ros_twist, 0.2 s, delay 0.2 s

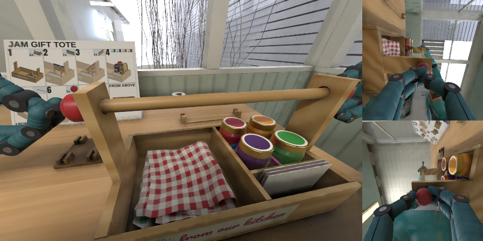R 346 -300 176, -1 100 1, 2 1 -100, 19, tips 0 -18 144, 12 17 146, -12 18 146. L 340 109 176, 0 -100 -1, -1 -1 100, 0, tips 0 -1 141, 12 2 143, -12 2 143. Base. Head -10 30. Camera 197 -16 232, 85 -15 -50, -17 -99 0

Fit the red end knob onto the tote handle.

right_twist: {linear: {x: -0.001, y: 0.007, z: 0.000}, angular: {x: 0.00, y: 0.00, z: 0.00}}
right_gripper: {position: 0.004}
right_thumb: {thumb_x: 0.000, thumb_y: 0.000, thumb_z: 0.000}
right_index: {index_x: 0.000, index_y: 0.000, index_z: 0.000}
right_middle: {middle_x: 0.000, middle_y: 0.000, middle_z: 0.000}
left_twist: {linear: {x: 0.000, y: 0.001, z: 0.030}, angular: {x: 0.03, y: -0.09, z: 0.00}}
left_gripper: {position: 0.000}
left_thumb: {thumb_x: 0.000, thumb_y: 0.000, thumb_z: 0.000}
left_index: {index_x: 0.000, index_y: 0.000, index_z: 0.000}
left_middle: {middle_x: 0.000, middle_y: 0.000, middle_z: 0.000}
cmd_vel: {linear: {x: 0.000, y: 0.000}, angular: {z: 0.00}}
head: {pan: 0.00, tilt: 0.00}
